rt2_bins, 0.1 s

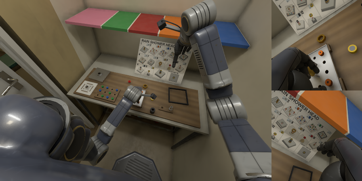R 592 17 372, 0 0 -100, 100 0 0, 96, tips 15 -12 123, 21 106 124, 4 106 125, -13 107 122, -28 104 102. L 473 167 81, 0 0 -100, -97 -26 0, 17, tips 15 -24 125, 16 -69 125, 6 -43 74, -10 -40 66, -21 -39 59. Camera 103 30 689, 56 24 -80, 39 -92 0

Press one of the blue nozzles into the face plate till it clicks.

0 128 128 128 128 128 128 0 128 128 128 128 128 128 128 128 128 128 128 128 128 128 128 129 132 139 128 128 130 207 128 128 128 128 128 128 128 128 128 128 128 128 128 128 128
